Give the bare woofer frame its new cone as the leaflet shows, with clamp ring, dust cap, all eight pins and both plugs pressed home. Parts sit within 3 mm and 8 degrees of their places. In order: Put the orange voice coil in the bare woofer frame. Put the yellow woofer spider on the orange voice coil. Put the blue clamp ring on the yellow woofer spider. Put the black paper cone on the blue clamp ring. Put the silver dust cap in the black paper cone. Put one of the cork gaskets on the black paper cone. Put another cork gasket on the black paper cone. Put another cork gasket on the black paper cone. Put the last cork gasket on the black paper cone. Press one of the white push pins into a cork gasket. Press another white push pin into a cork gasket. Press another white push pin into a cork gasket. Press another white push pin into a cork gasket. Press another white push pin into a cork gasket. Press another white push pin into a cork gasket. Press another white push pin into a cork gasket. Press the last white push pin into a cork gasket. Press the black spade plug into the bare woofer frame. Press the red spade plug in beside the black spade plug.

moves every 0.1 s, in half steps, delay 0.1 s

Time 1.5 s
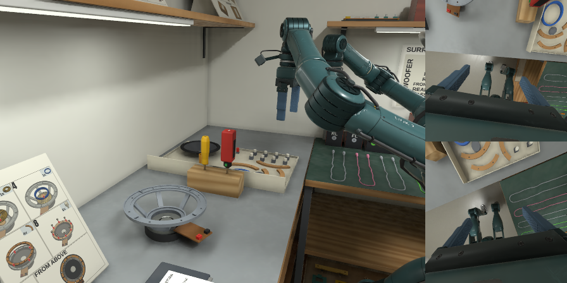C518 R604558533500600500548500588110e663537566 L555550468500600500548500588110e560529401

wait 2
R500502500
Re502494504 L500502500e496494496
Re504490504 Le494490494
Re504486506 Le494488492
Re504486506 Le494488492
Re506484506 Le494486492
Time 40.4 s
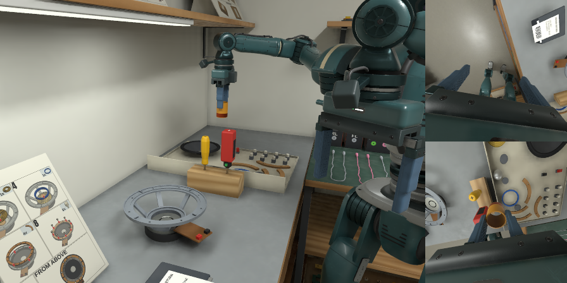C518 R512559533500600500537500593039e585511557 L553550352500600500445500583110e618510318

R469500406500500500500e425518490
R465500408
R459500408
R457502412
R453504414
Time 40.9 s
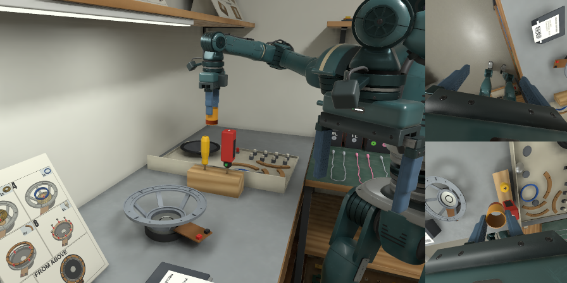C518 R503559507500600500537500593039e564515554 L553550352500600500445500583110e618510318

R451510417
R451518417
R451522417
R451524419
R451528419e436530435
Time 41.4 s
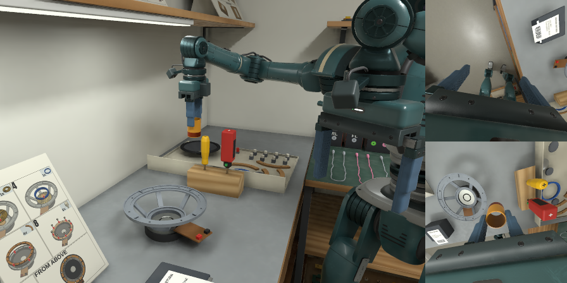C518 R489563484501600500537500593039e539526540 L553550352500600500445500583110e618510318

R451534419
R454544420
R458552426
R467556440
R473558453
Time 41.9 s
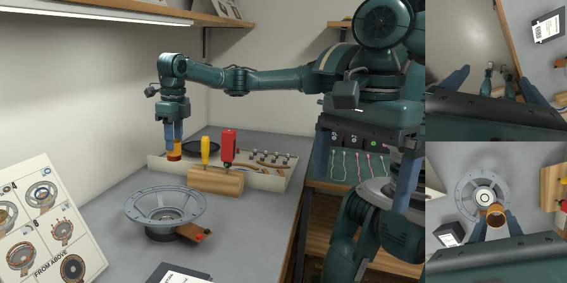C518 R477574462501600500537500593039e524535521 L553550352500600500445500583110e618510318

R480554469
R487542479
R493526488
R498514496
R500506500
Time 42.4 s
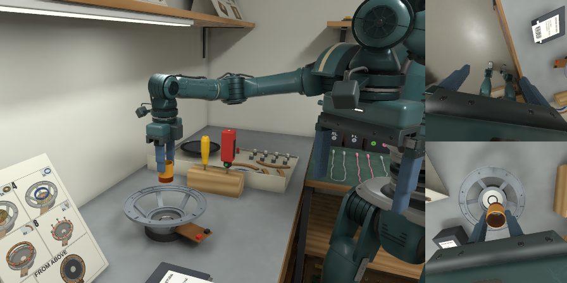C518 R473586456500600500537500593039e521540513 L553550352500600500445500583110e618510318

hold
hold
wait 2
Re498486504
Re496472506
Re496468506
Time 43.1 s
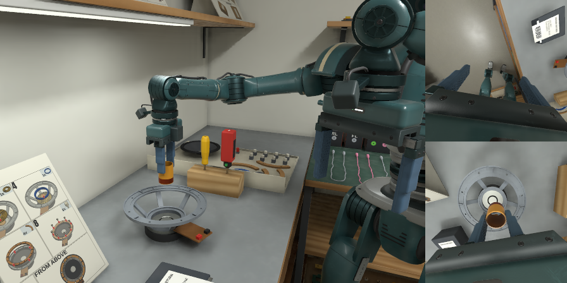C518 R473586456500600500537500593039e521539513 L553550352500600500445500583110e618510318

Re498466506
Re498466504
Re498466504
Re498470502
Re498470500
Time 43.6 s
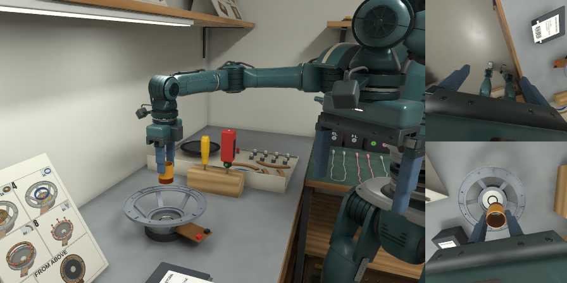C518 R473586456500600500537500593039e520530515 L553550352500600500445500583110e618510318

Re498468500
Re500470498 Le500500500
Re500470496
Re500468496
hold
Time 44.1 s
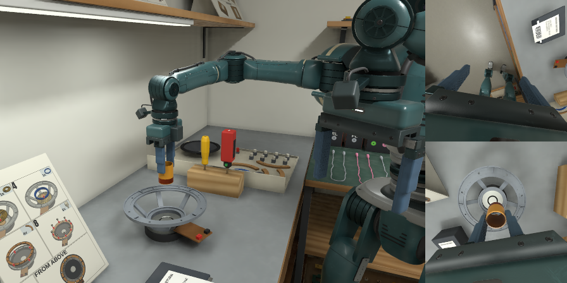C518 R473586456500600500537500593039e520522514 L553550352500600500445500583110e618510318

Re500486498
hold
hold
hold
hold
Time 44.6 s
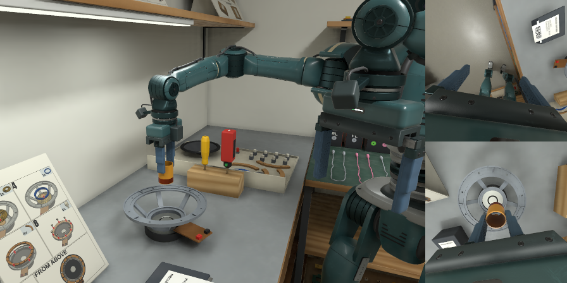C518 R473586456500600500537500593039e519518514 L553550352500600500445500583110e618510318

R502510494
R501524488
R501538484
R501546482
R501552486
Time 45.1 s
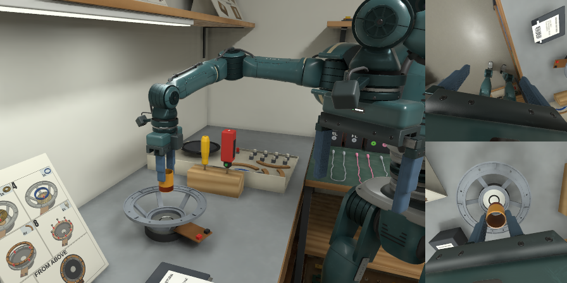C518 R473592453500600500537500593039e518520512 L553550352500600500445500583110e618510318

R502554492
R500554498500502500500
R498552500
R500550500e495512488
R500544500
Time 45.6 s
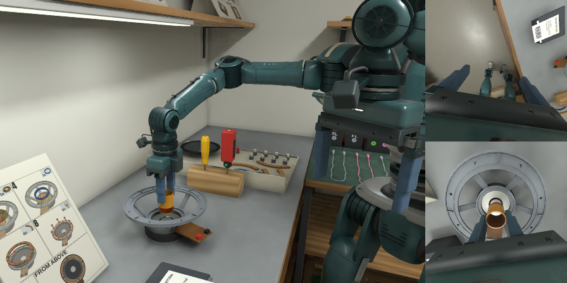C518 R473607451500600500538500593039e517526507 L553550352500600500445500583110e618510318

R500530498
R500518500
hold
hold
hold
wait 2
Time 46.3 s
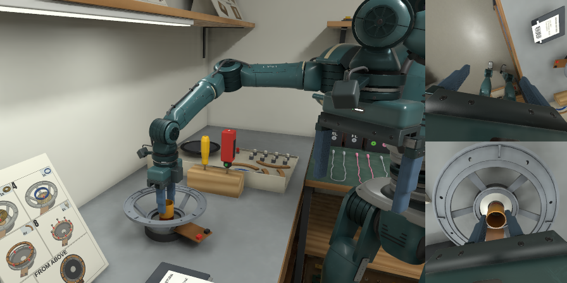C518 R473613451500600500538500593039e516528505 L553550352500600500445500583110e618510318

R500500500
R498500500
R498502500
hold
R500504500
R500504500
R500504500
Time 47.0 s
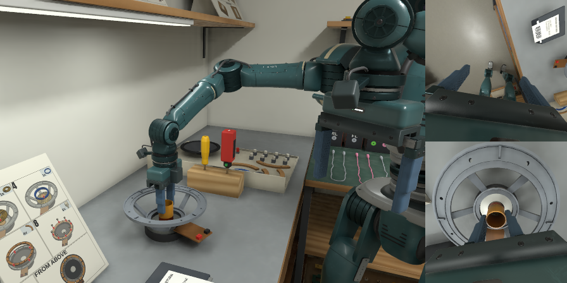C518 R473614451500600500538500593039e516528505 L553550352500600500445500583110e618510318

R500504500
R500506500
R500506500
R500504500
R500504500
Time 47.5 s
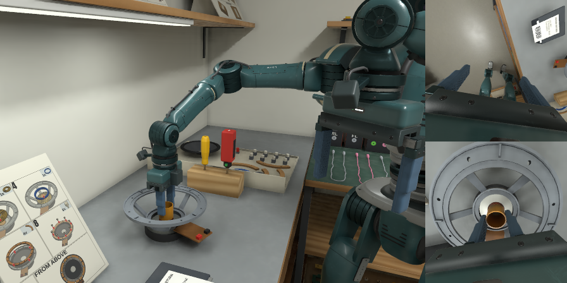C518 R473615451500600500538500593039e516529505 L553550352500600500445500583110e618510318

R500504500
R500504500
R500504500
R500504500
R500504500
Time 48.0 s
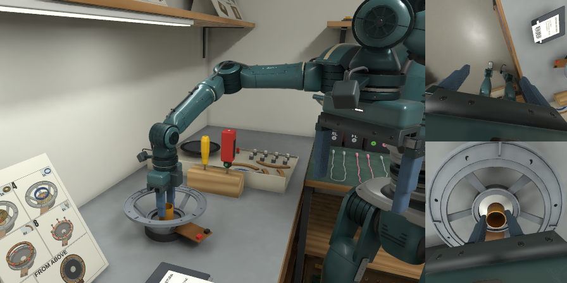C518 R473616452500600500538500593039e516529505 L553550352500600500445500583110e618510318

R502506500
R500506500
R500504500
R500504500
R500504500
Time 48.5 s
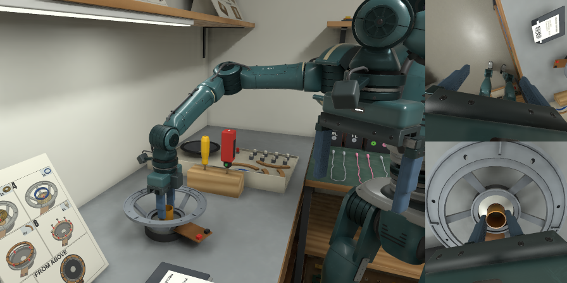C518 R473617452500600500538500593039e516530504 L553550352500600500445500583110e618510318

R500500500
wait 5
R500500500500500500527
hold
hold
hold
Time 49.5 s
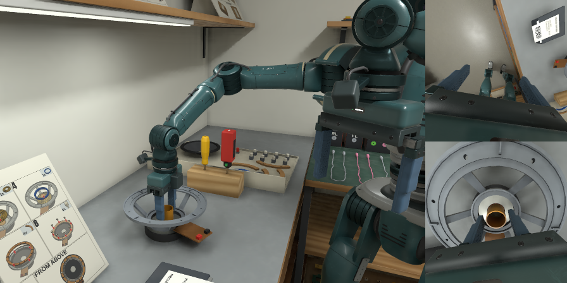C518 R473617451500600500538500593057e516530504 L553550352500600500445500583110e618510318

hold
hold
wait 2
R500488500
R500474500
R500456500
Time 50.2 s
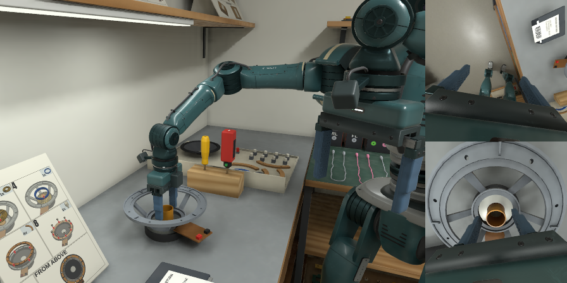C518 R473616452500600500538500593066e516530505 L553550352500600500445500583110e618510318

R500440502
R499428516500500502500
R496424536
R489432561502500504500
R484446581502498504500
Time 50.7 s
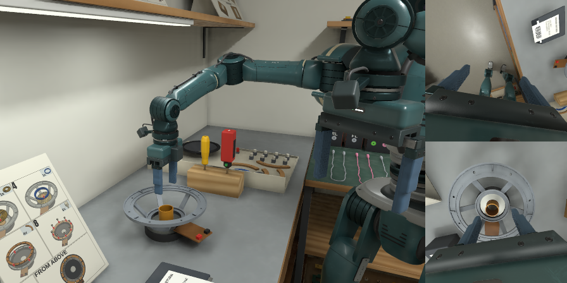C518 R472598457498600500537500593066e518524512 L553550352500600500445500583110e618510318

R483462593502500504500e533488558
R483472595502500506500
R483480599504500508500
R484486603505500510500
R484490603505500510500
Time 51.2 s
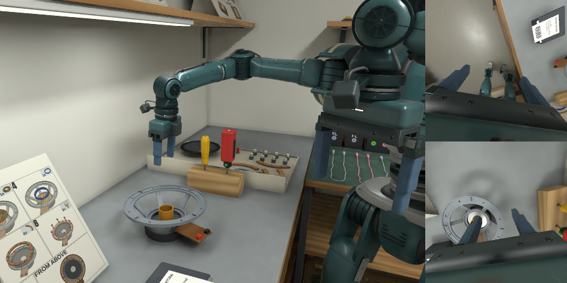C518 R468589483492600503537500593066e528522528 L553550352500600500445500583110e618510318

R482490603505500510500
R482492603505500510500
R486496603504500508500
R488498605504500508500
R488498603505500510500
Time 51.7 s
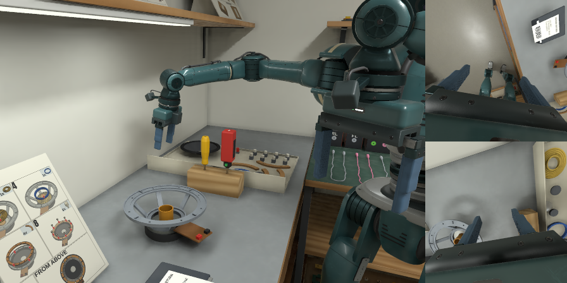C518 R463587512484598506537500593066e539524540 L553550352500600500445500583110e618510318

R492504601505502512500
R496508600505502512500
R498514600505500512500e535514522
R498522600505500512500
R499532596505500512500
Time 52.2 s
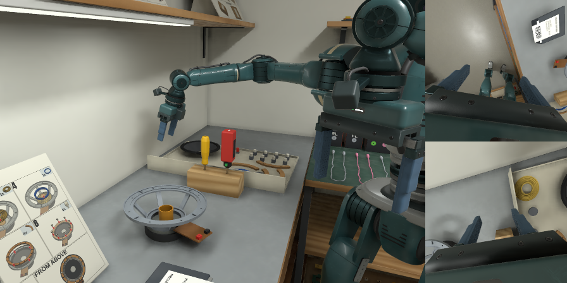C518 R462589540473596510537501593066e549527547 L553550352500600500445500583110e618510318

R503540592505500510500
R503550586505500510500e512510505 Le498500500
R500560580505500510500
R500566564504500508500
R501568550504500506500
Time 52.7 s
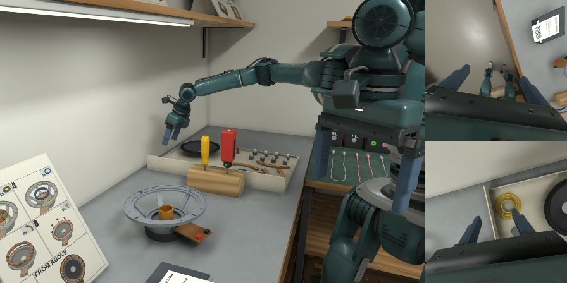C518 R462603564465593514537500593066e553529550 L553550352500600500445500583110e618510318

R500556534502500506500
R501542522
R503526514500500502500
R500514508500500502500
R500506502
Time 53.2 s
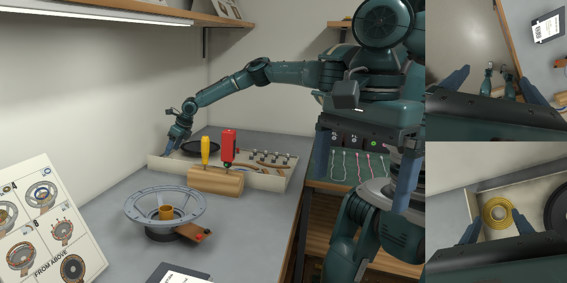C518 R462615572462591515537500593066e547529546 L553550352500600500445500583110e618510318

hold
hold
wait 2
R500504500
R500508500
R500510500
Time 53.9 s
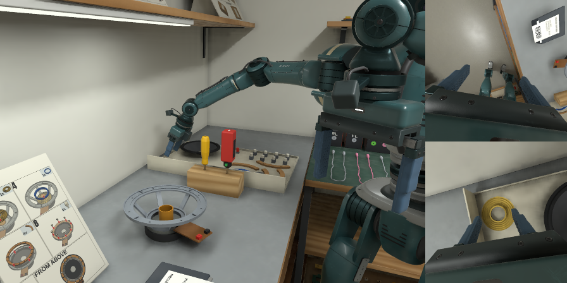C518 R462616572461591515537500593066e547529546 L553550352500600500445500583110e618510318

R500512500502500500500
R498512500
R498512500
R500512502
R498512502
